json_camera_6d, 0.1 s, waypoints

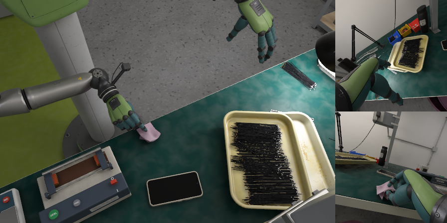R -88 52 854, 58 68 46, 24 40 -89, 2, tips 16 38 122, 21 65 127, 6 45 63, -10 43 56, -22 42 51. L 226 -183 729, -2 53 85, -71 -60 36, 96, tips 15 12 123, 21 -106 124, 4 -106 125, -13 -107 122, -28 -104 102. Camera 783, 2 -53 -85
{"right": {"position": [-0.088, 0.052, 0.854], "rotation": [0.781, -0.621, -0.070, 0.237, 0.397, -0.887], "gripper": 0.002, "thumb": [0.016, 0.038, 0.122], "index": [0.021, 0.065, 0.127], "middle": [0.006, 0.045, 0.063], "ring": [-0.010, 0.043, 0.056], "little": [-0.022, 0.042, 0.051]}, "left": {"position": [0.226, -0.183, 0.729], "rotation": [-0.700, 0.597, -0.392, -0.714, -0.600, 0.361], "gripper": 0.096, "thumb": [0.015, 0.012, 0.123], "index": [0.021, -0.106, 0.124], "middle": [0.004, -0.106, 0.125], "ring": [-0.013, -0.107, 0.122], "little": [-0.028, -0.104, 0.102]}}

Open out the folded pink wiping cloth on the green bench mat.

{"right": {"position": [-0.086, 0.058, 0.853], "rotation": [0.781, -0.621, -0.069, 0.239, 0.399, -0.885], "gripper": 0.002, "thumb": [0.016, 0.038, 0.122], "index": [0.021, 0.065, 0.127], "middle": [0.006, 0.045, 0.064], "ring": [-0.010, 0.043, 0.056], "little": [-0.021, 0.042, 0.051]}, "left": {"position": [0.226, -0.183, 0.729], "rotation": [-0.700, 0.597, -0.392, -0.714, -0.600, 0.361], "gripper": 0.096, "thumb": [0.015, 0.012, 0.123], "index": [0.021, -0.106, 0.124], "middle": [0.004, -0.106, 0.125], "ring": [-0.013, -0.107, 0.122], "little": [-0.028, -0.104, 0.102]}}
